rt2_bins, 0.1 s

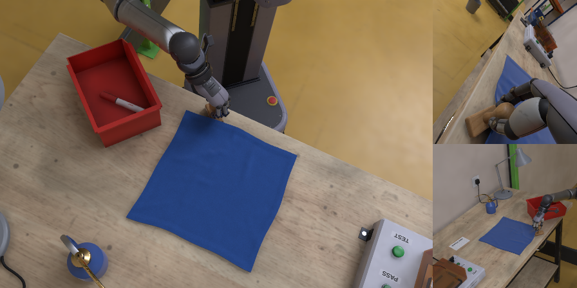R 352 -263 55, 0 0 -100, 87 50 0, 16, tips 13 23 104, 18 51 105, 4 54 105, -10 46 102. Camera 824 -495 1054, -34 18 -92, 33 94 6

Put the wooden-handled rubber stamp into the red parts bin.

0 126 130 132 128 128 128 250 128 128 128 128 128 128 128 128 128 128 128 128
